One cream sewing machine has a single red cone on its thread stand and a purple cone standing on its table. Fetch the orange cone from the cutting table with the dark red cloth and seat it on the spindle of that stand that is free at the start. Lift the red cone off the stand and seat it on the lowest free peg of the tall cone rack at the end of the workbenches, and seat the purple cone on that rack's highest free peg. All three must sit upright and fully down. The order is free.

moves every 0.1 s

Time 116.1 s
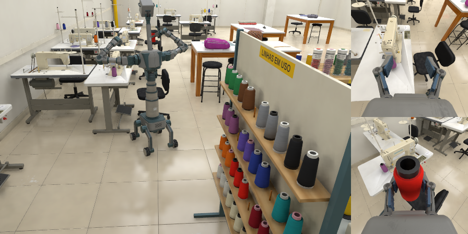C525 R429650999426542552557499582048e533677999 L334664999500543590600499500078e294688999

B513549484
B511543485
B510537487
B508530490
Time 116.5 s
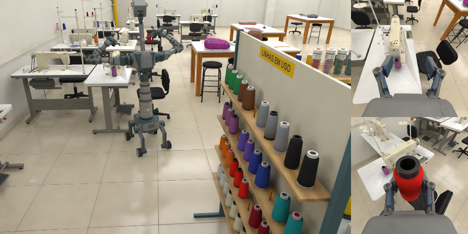C525 R416650999428542555561499580048e519677999 L320664999504543590600499496078e275688999

B506523492
B504516494
B502509497
hold
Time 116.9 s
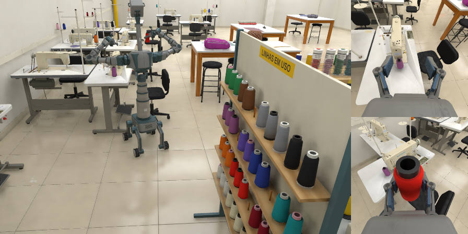C525 R412650999429542556562499579048e514677999 L315665999505543590600499495078e267688999

hold
hold
hold
hold
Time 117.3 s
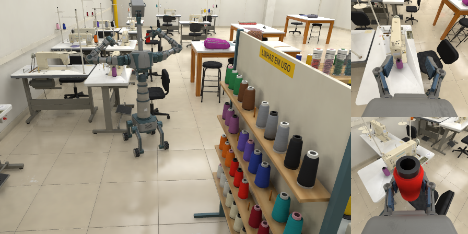C525 R414650999429542556562500579048e514677999 L316664999505543590600500495078e267688999

hold
hold
hold
hold
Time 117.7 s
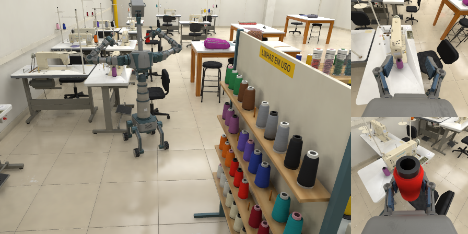C525 R413650999429542556562499579048e513677999 L316664999505543590600499495078e267688999

L499507501500499500518
L497517504
L495526506500498500500
L494533508500498500500
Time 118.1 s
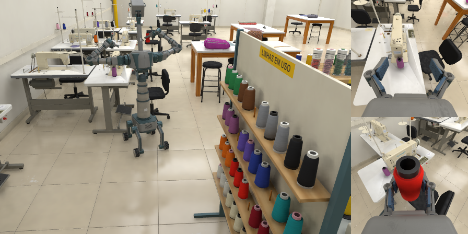C525 R413650999429542556562500579048e513677999 L314673999503543590600499497096e267692999

L494539510501497500500
L493543512501496500500
L493546512500496500500
L492547512500497500500
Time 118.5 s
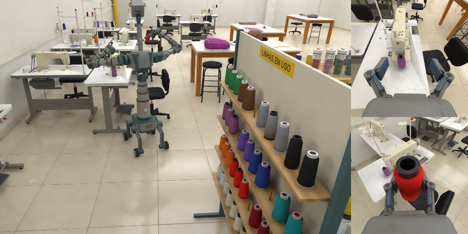C525 R413650999429542556562500579048e513677999 L311693999498543590600499502096e267701999

L492547512500497501500
L492547512500496500500
L492547513500496500500e505521500
L492547513501496500500e506521501
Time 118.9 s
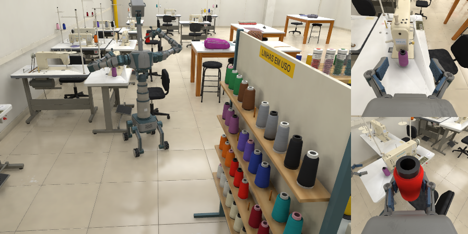C525 R413650999429542556562499579048e513677999 L308713999494543590600500507096e269710999

L492547512501496500500
L492547512500496500500
L492546513500496501500
L492544512500496501500
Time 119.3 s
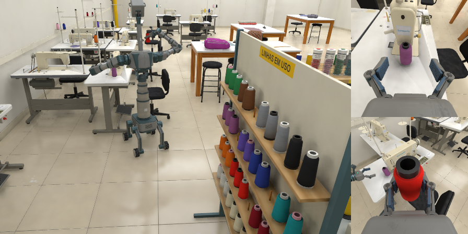C525 R413650999429542556562500579048e513677999 L304734999489542590599500512096e272720999

L493540510500496500500
L494535509
L495527507501498500500
L496519505501498500500e505510504
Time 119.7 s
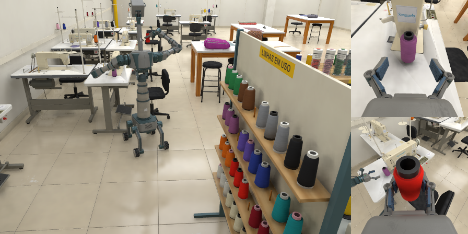C525 R413650999429542556562500579048e513677999 L302748999485542590599500516096e277729999

L498509502
hold
hold
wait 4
L499498500
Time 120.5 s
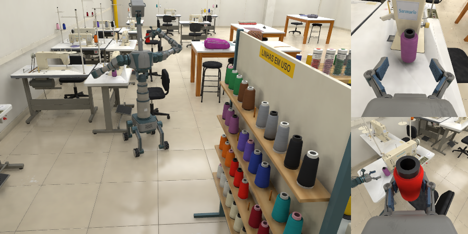C525 R413650999429542556562500579048e513677999 L302750999485542589599500517096e277730999

hold
hold
hold
L499502505
